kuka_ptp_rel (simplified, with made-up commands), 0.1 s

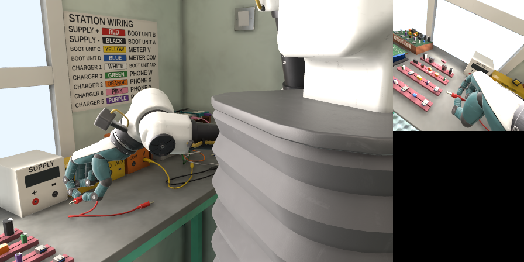R joints -25 7 124 -18 -60 57, 339 -297 87, 27 13 -95, 72 -69 10, 0, tips 18 35 106, 19 56 109, 7 44 64, -10 43 57, -21 42 52. Torso joints 434. Base. Camera 297 324 361, -28 -93 -23, -96 29 0

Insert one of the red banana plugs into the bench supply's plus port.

PTP_REL {A1 2.24, A2 -1.03, A3 -2.52, A4 -4.06, A5 -2.45, A6 5.06}
SET_thumb({thumb_x 1.2, thumb_y 1.2, thumb_z -0.8})
SET_index({index_x -0.6, index_y -0.6, index_z -1.0})
